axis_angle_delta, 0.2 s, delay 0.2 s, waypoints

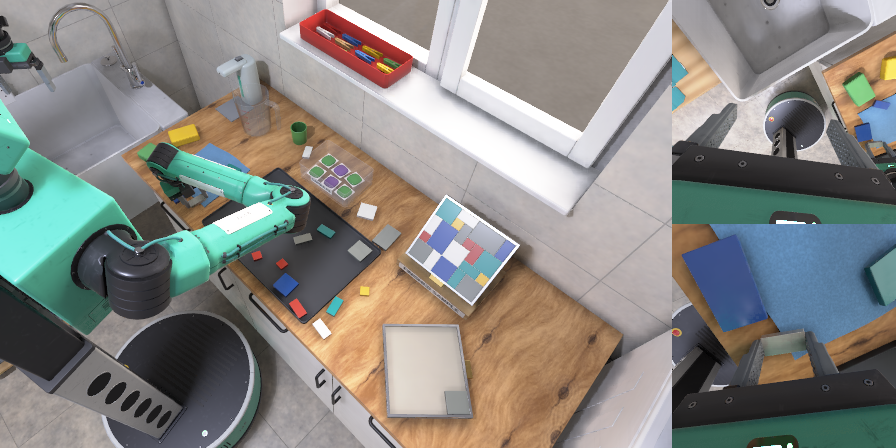R 419 60 20, 16 -2 -99, 88 -45 16, 51. L 348 508 303, 0 0 -100, 59 -80 0, 110. Base. Camera -38 -731 1065, 48 29 -83, 52 -85 0

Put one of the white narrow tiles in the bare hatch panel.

right position: 0.1 -1.4 2.1; rotation: -0.49 0.87 -0.01 0.4; gripper: 4.6
left position: 0.0 0.0 0.0; rotation: -0.15 -0.41 -0.90 0.5
base: 0.0 0.0 0.0
